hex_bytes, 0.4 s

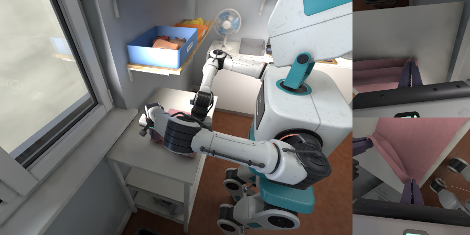R 49 665 550, -19 98 -9, 98 20 8, 3. L -138 696 635, -12 95 30, -93 -21 29, 5. Base. Camera 1545, -2 66 75, 100 2 0

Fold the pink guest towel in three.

8828448B4800800800FD080F7DA8BE800800800F79800800800
